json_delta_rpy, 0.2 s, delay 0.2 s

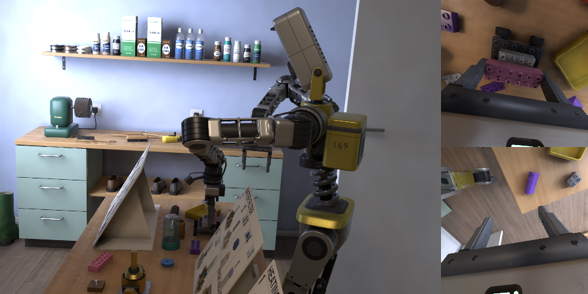R 283 -155 181, 1 0 -100, 98 21 1, 84. L 348 132 65, 1 0 -100, 40 -92 1, 95. Base. Camera -276 1638 706, 36 -90 -23, -92 -38 6

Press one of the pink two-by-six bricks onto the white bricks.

{"left": {"position": {"x": -0.5, "y": 0.7, "z": -2.1}, "grip": 0.77}}
